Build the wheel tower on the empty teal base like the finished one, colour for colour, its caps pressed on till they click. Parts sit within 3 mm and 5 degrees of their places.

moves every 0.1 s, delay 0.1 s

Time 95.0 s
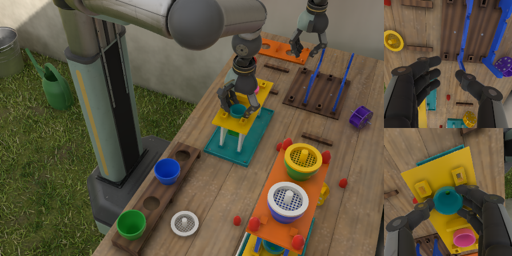C546 R532695457498600501424498565044t500469644i523520646m500531646r477522646e501588401 L592685515499600500591501459024t500522645i523480646m500480646r477480646e568579576

Rt500502500i500499500m500499500r500499500 L509504505
R498500499500501500500t500499500i500501500m500501500r500501500 L517508509501500501500
L523512512501500502500
R499500499500500500500i500501500m500501500r500500499 L525517512
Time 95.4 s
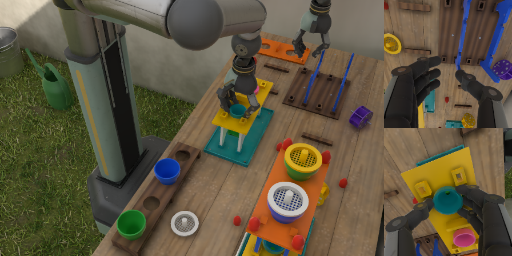C546 R532695457498600501424498565046t500467644i523521647m500531647r477523647e501588401 L595686517499600500591501459024t500522645i523480646m500480646r477480646e568580576

Rt500499500r500501500 L524523511501501501500
R498500500t500496500i500504500m500504500r500504500 L519528509501501501500e504525488
Rt500491500i500513500m500509500r500512500 L511529506501500501500e503527488
R498495500500498500500t500487500i500521499m500509500r500517499 L504527503
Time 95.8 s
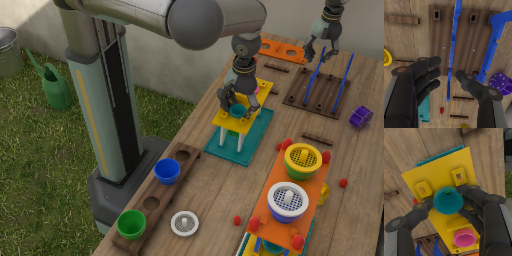C546 R532695457498600501424498565050t500466644i523523647m500534647r477525647e501588401 L607697523495600501591505458024t500522645i523480646m500480646r477480646e570588572

R498486500500496500500t500487500i500520499m500505500r500511500 L501521500500500500500
R496477498500491500500t500495501i500508500m500501500 L499515500
R493472495500484499500t500501500i500499500m500498500
R485477490500478499500t500505500
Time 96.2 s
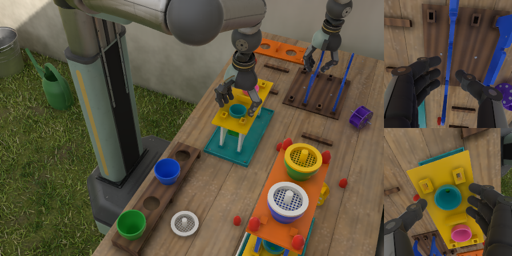C546 R532690456498600500420498560069t500454645i523543646m500541647r477539647e500584400 L608707524494600502591506458024t500522645i523480646m500480646r477480646e570595569

R474488481500473500500
R467501475500470500500
R464510472500468500500 L499499499
R464515473500468500500
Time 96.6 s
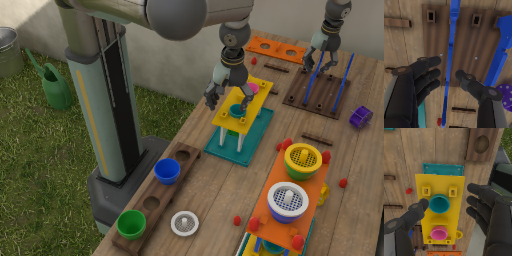C546 R522685449499600500403499524064t500458645i523540646m500540647r477540647e492579392 L608707524494600502591506458024t500522645i523480646m500480646r477480646e570595569

R464516473500467500500e472504479
R464515473499468500500e470505479
R463515473499468500500e462518475
R466514475500470500500e461519477
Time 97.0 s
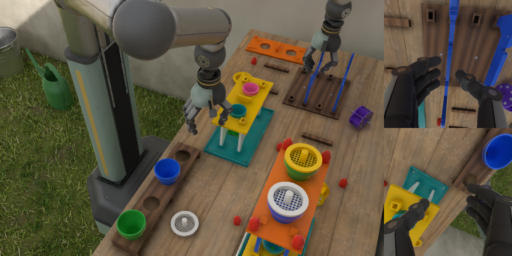C546 R507692437499600499403499475063t500459645i523540646m500540647r477540647e479581382 L608707523494600502591506458024t500522645i523480646m500480646r477480646e570595569

R469514477500472500500e460521480
R475511481500477499500e464519485
R479509485500482500500e472513490
R486505490499487500500
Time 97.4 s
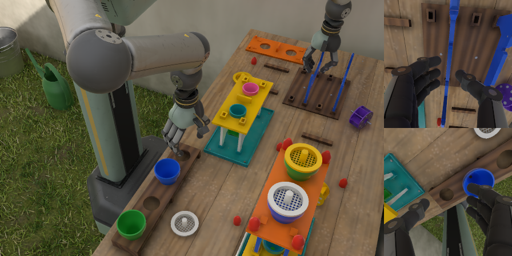C546 R494698427500600500421500439063t500459645i523540646m500540647r477540647e461590373 L608707523494600502591506458024t500522645i523480646m500480646r477480646e570595569

R493502496500494500500
R498500500500498500500
hold
hold
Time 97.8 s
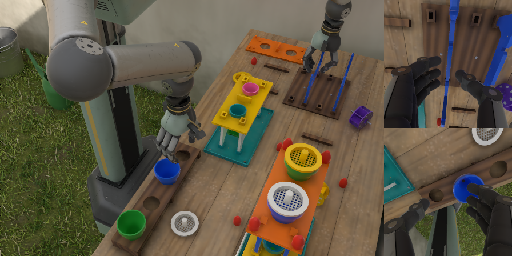C546 R490699424500600500429500430063t500459645i523540646m500540647r477540647e456591371 L608707523494600502591506458024t500522645i523480646m500480646r477480646e570595569

L499507501
L498515502
L498518502
R500499500 L499518501
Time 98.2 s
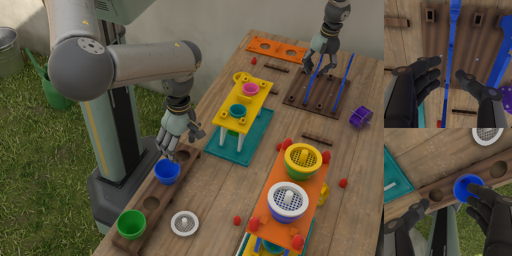C546 R490699424500600500429499430063t500459645i523540646m500540647r477540647e456591371 L608711524494600502591506458024t500522645i523480646m500480646r477480646e570597568

L499515501
L499511501499500500500
hold
L499500500
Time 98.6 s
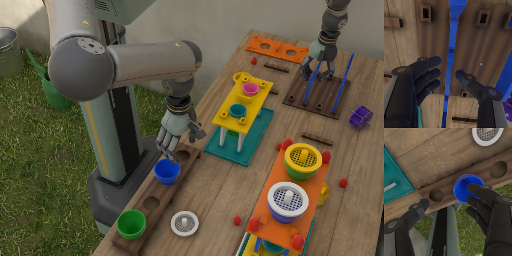C546 R490699424499600500429499430063t500459645i523540646m500540647r477540647e456591371 L608718524494600502591506458024t500522645i523480646m500480646r477480646e570602566

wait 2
Lt500498500i500501500m500501500r500501500
Lt500495500i500504500m500505500r500505500
hold
Lt500495500i500504500m500505500r500505500
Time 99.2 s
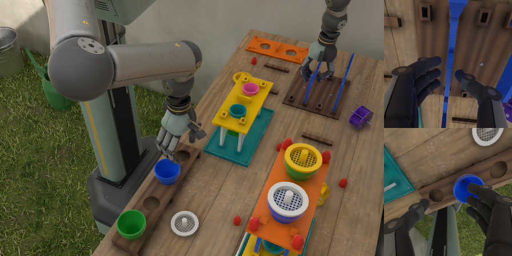C546 R490699424500600500429499430063t500459645i523540646m500540647r477540647e456591371 L608718524494600501591506458021t500520645i523481646m500481646r477481646e570602566

Lt500495500i500504500m500505500r500505500
Lt500495500i500504500m500505500r500505500
Lt500495500i500504500m500505500r500505500
Lt500495500i500504500m500505500r500505500
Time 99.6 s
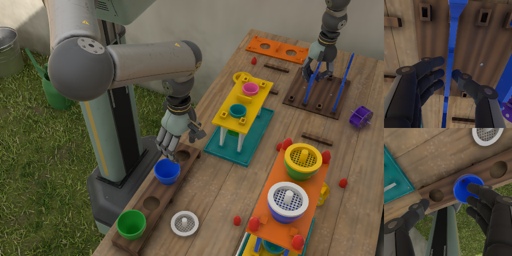C546 R490699424500600500429499430063t500459645i523540646m500540647r477540647e456591371 L608718524494600501591506458009t500514645i523486646m500487647r477487647e570602566

Lt500499500i500504500m500505500r500505500
Li500504501m500500499r500500499
L499500501t500500499i500504500m500499499r500499499
Li500502500
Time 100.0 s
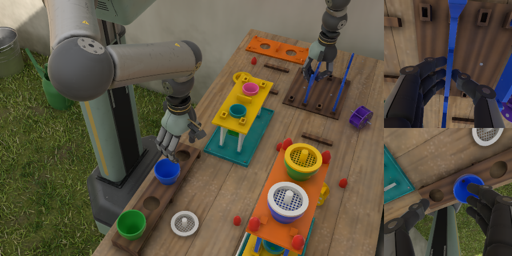C546 R490699424500600500429499430063t500459645i523540646m500540647r477540647e456591371 L608718524494600501591506458005t500514646i523490647m500490647r477490647e570602566

Lt500487494i500506497m500508498r500508498
Lt500475487i500512494m500514495r500514495
L499498500t500468480i500517491m500518492r500518492
L499489500t500469481
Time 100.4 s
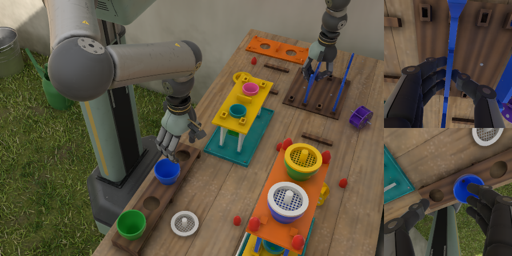C546 R490699424500600500429499430063t500459645i523540646m500540647r477540647e456591371 L608718524494600501591506458003t500512645i523491647m500491646r477491646e570602566

L499478501r500517492
L500467501t500471482
L497459500
L489455494e499472506
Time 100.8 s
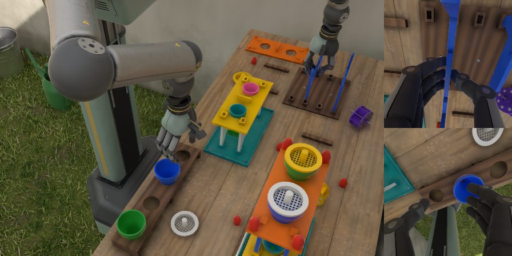C546 R491699424499600500429499430063t500459645i523540646m500540647r477540647e456591371 L608710524494600501591505458002t500511644i523492646m500491646r477491646e570597569

L480455489
L469464482
L461474477
L456480474
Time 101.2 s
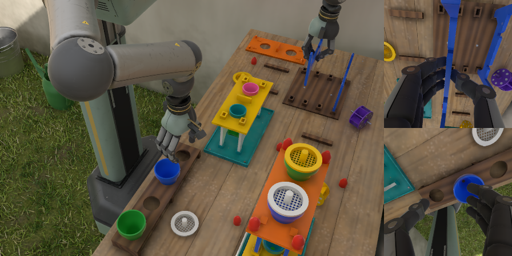C546 R490699424499600500429499430063t500459645i523540646m500540647r477540647e456591371 L600692519495600501591505458002t500511644i523492646m500491646r477491646e569586574

L455482473501500501500
L455483473
L455482473
L454482473e499485478
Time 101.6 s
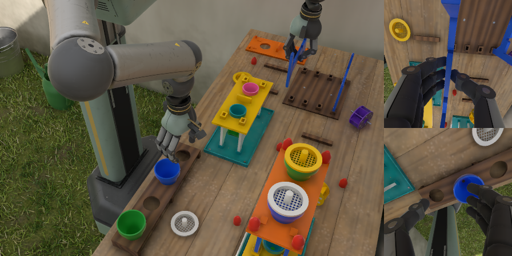C546 R490699424499600500429499430063t500459645i523540646m500540647r477540647e456591371 L582684507494600502591506458002t500511644i523492646m500491646r477491646e569582570

L454482473e497479473
L456483474e496483471
L455483473
L455483473e493485467
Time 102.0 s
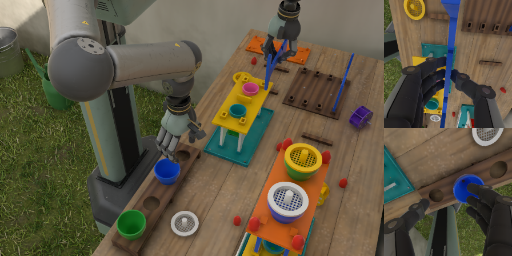C546 R490699424499600500429499430063t500459645i523540646m500540647r477540647e456591371 L562676494494600502591506458002t500511644i523492646m500491646r477491646e568575559

L456484474t500471483m500518492r500518492e490481465
R499499501 L455485474e489485465
L457490475
L466505480
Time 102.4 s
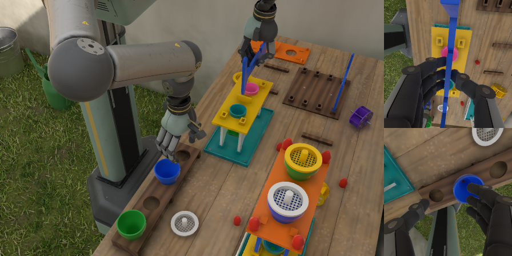C546 R490699424500600500429499430063t500459645i523540646m500540647r477540647e456591371 L543669481494600503591507458001t500511644i523492646m500492646r477492646e565568545

L477520487
L487526494
L496522499
L499513502
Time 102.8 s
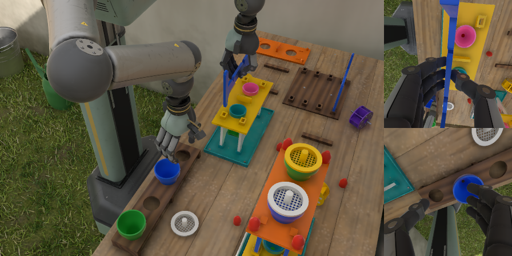C546 R490699424500600500429499430063t500459645i523540646m500540647r477540647e456591371 L532675474494600503591507458001t500511644i523492646m500492646r477492646e563573533

hold
hold
hold
Lt500472483m500518491r500518491
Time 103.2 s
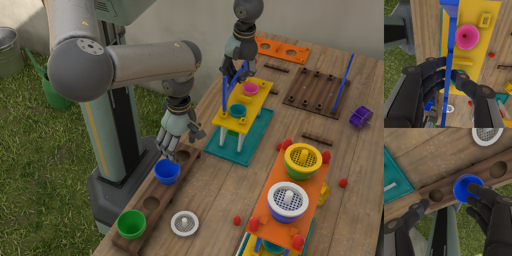C546 R490699424500600500429499430063t500459645i523540646m500540647r477540647e456591371 L532679474493600503591507458001t500511644i523492646m500492646r477492646e563575533

hold
hold
L500499502
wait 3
L500500501500500501500
L500503500500500503500
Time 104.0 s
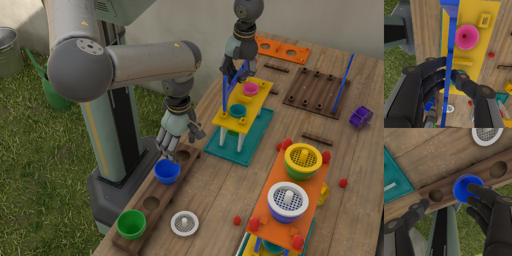C546 R490699424500600500429499430063t500459645i523540646m500540647r477540647e456591371 L532679475493600503591507458001t500511644i523492646m500492646r477492646e563575533

L500505500500500504500
L500504501
L499504501
L499504501t500472484r500519490
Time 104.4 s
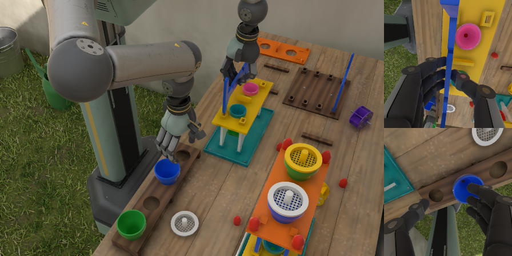C546 R490699424500600500429499430063t500459645i523540646m500540647r477540647e456591371 L532681474489599503590511458001t500511644i523492646m500492646r477492646e564577534

L499504501
L500504502
L500504502
L500504501
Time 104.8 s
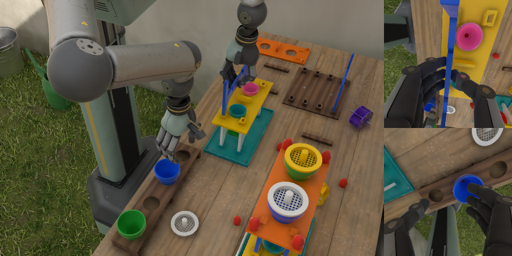C546 R490699424500600500429499430063t500459645i523540646m500540647r477540647e456591371 L532683474489599503590511458001t500511644i523492646m500492646r477492646e564579533

L499504501
L499503501
L499502502
hold
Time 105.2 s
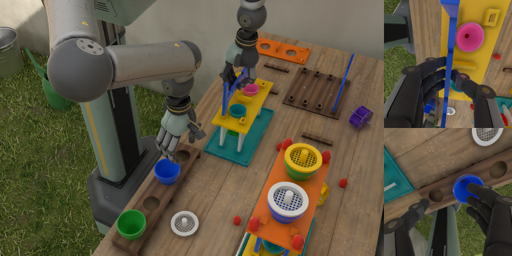C546 R490699424500600500429499430063t500459645i523540646m500540647r477540647e456591371 L532685474489599503590511458001t500511644i523492646m500492646r477492646e564580533

hold
Li500516492m500519490
hold
L500499501
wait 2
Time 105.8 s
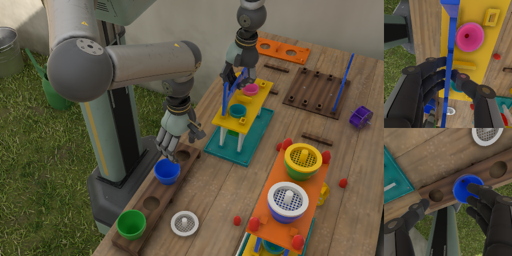C546 R490699424500600500429499430063t500459645i523540646m500540647r477540647e456591371 L532685474489599503590511458001t500511644i523492646m500492646r477492646e564580533

hold
L499501502t500475486i500514493m500517491r500517491
L499502502t500488495i500507497m500508496r500508496
Lt500501500i500500501m500500501r500500501
Li500499500m500499500r500499500
hold
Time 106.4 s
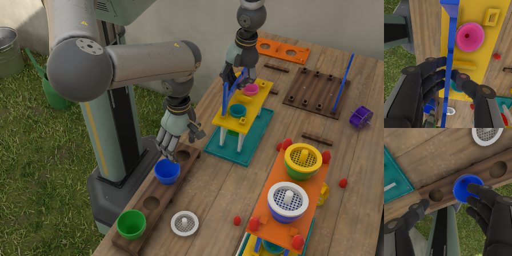C546 R490699424500600500429499430063t500459645i523540646m500540647r477540647e456591371 L532685474489599503590511458003t500512645i523491647m500491646r477491646e564580533

Lt500500499i500499499m500499499r500499499
Lt500502500i500498500m500499500r500498500
L499498501t500506500i500493500m500494500r500493500
L499488501t500510500i500491500m500490500r500490500
